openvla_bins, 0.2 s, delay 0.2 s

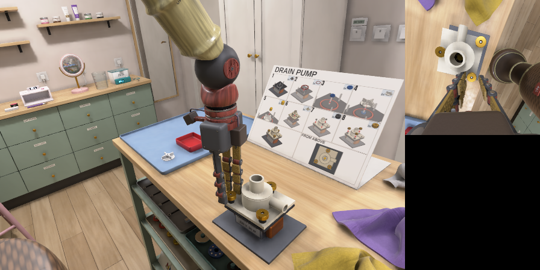R 57 124 592, 11 90 43, -55 41 -73, 33. Camera 466, -11 -90 -42

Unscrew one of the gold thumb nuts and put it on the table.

128 128 128 128 128 128 20
